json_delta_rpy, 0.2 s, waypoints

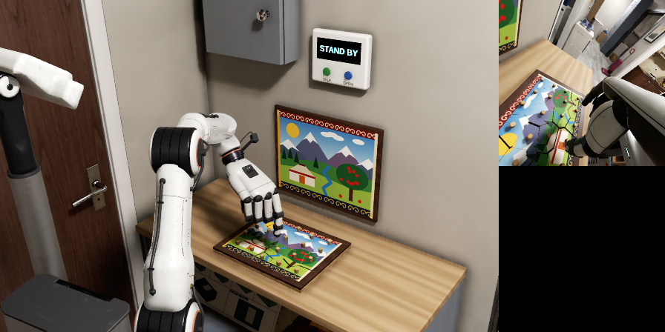R 573 49 117, -2 -4 -100, -36 -93 5, 64, tips 21 9 177, 21 126 178, 9 61 105, -14 57 94, -31 56 84. Base. Camera -583 -567 952, 78 44 -45, 47 -88 -5

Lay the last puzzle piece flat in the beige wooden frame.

{"arm": {"position": {"x": 4.3, "y": -15.4, "z": 23.1}, "rotation": {"roll": -0.4, "pitch": -0.3, "yaw": 16.0}, "grip": 0.62, "thumb": {"thumb_x": 0.0, "thumb_y": -16.0, "thumb_z": 0.0}, "index": {"index_x": 0.0, "index_y": 13.0, "index_z": 1.0}, "middle": {"middle_x": -0.1, "middle_y": 0.1, "middle_z": 0.6}, "ring": {"ring_x": 0.0, "ring_y": 0.0, "ring_z": 0.2}}}
